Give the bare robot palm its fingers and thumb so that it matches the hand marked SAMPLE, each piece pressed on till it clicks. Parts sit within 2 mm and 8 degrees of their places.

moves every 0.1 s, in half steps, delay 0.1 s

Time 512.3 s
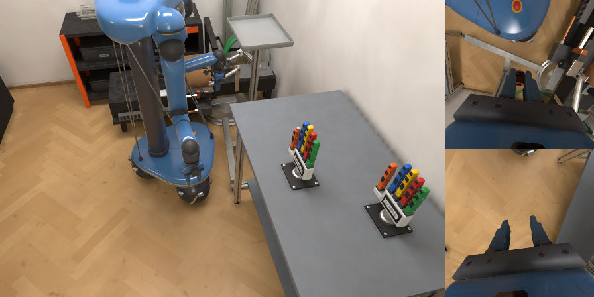C545 R464799485500600500591500542043e443755561 L488798669494600499466499594019e411748661

L469498461500474494500
L475500469501476496500
L484500479501482496500
L490500486501488498500
L494500491501492498500
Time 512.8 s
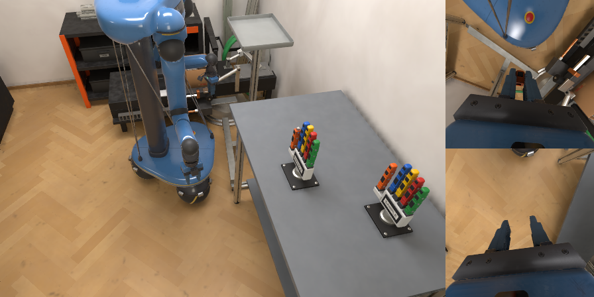C545 R464799485500600500591500542043e443755561 L481798661499600500447500585019e402743670

hold
hold
hold
R500498500 L500496500
R500492500e499494498 L500492500e500494500
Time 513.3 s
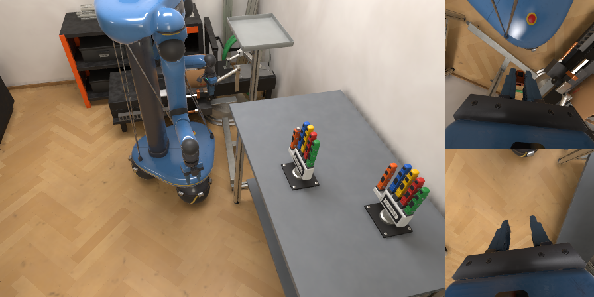C545 R464799485500600500591500542043e443755561 L481798660500600500445500584019e402743671

R500486500e499484498 L500486500e500484500
R500478500e499476498 L500478500e500476500
R501472502e499470498 L500470500e500470500
R500464500e499464498 L500464500e500464500
R500458500e501460498 L500458500e500460500
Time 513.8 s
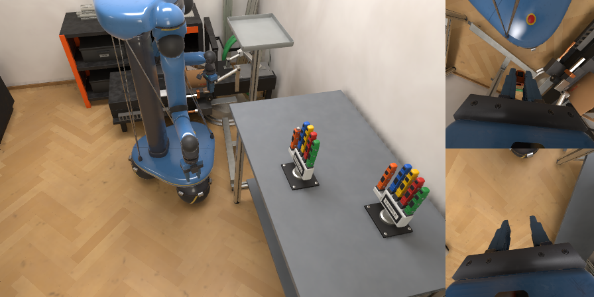C545 R464792485500600500591500542043e443748561 L481791660500600500445500584019e402736671

R500452500e501460498 L500452500e500460500
R500452500e501460498 L500452500e502462499
R500454500e501460498 L500456500e500462500
R500458500e501460498 L500460500e500460500
R500460500e499460498 L500460500e500460500
